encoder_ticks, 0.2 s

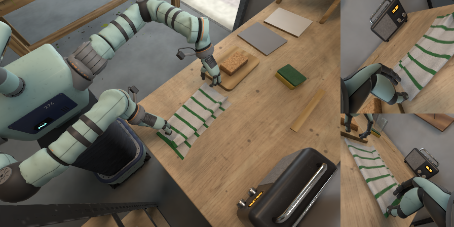R joints 119 1 -74 77 -147 88 -123, 425 281 44, 2 11 -99, 89 44 7, 29, tips 13 19 104, 18 60 106, 4 61 106. L joints -41 86 64 106 115 -81 32, 397 545 54, -10 0 -99, -99 -8 10, 29, tips 13 -19 105, 17 -60 106, 4 -60 105. Torso joints 152. Camera 654 188 628, -39 24 -89, 65 76 -8
3407,2056,1203,2929,381,3052,653,29,13,19,104,18,60,106,4,61,106,1576,3031,2777,3252,3359,1128,2412,29,13,-19,105,17,-60,106,4,-60,105,152

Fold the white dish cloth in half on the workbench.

3397,2048,1198,2955,357,3069,645,29,13,19,105,18,60,106,4,61,106,1595,2929,2769,3330,3284,1199,2378,29,13,-18,105,17,-60,106,4,-60,105,151
